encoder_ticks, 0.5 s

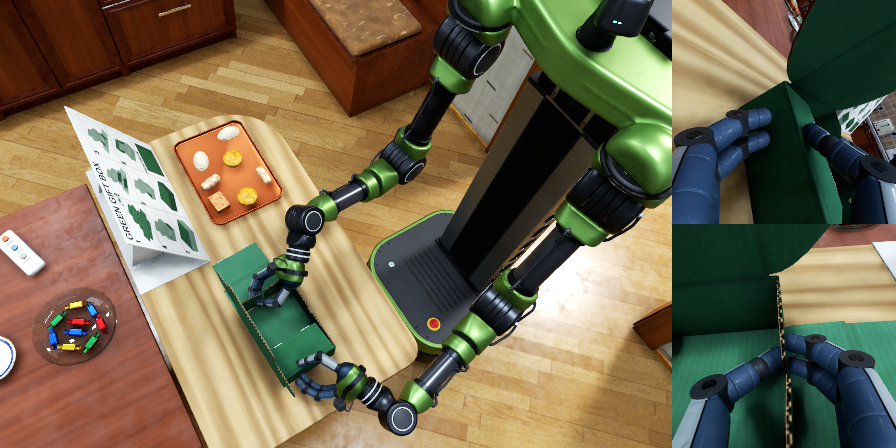R joints -8 11 93 44 -57 65, 705 -80 46, 81 4 -58, 5 -100 0, 0, tips 0 -6 141, 12 7 144, -12 7 144. L joints 13 21 65 105 -84 45, 702 140 73, 67 -68 -29, -28 -61 74, 27, tips 0 25 144, 12 -20 145, -12 -20 145. Torso joints 497. Base. Camera 846 356 1319, -29 -36 -88, -85 53 7
1960,2176,3104,2553,1404,2789,0,0,-6,141,12,7,144,-12,7,144,2194,2282,2786,3244,1092,2564,27,0,25,144,12,-20,145,-12,-20,145,497,0,0,2048

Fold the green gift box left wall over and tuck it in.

1958,2166,3091,2573,1437,2749,0,0,17,126,12,-11,134,-12,-12,134,2104,2252,3036,2801,1191,2862,0,0,3,136,12,-5,140,-12,-3,139,496,0,0,2048
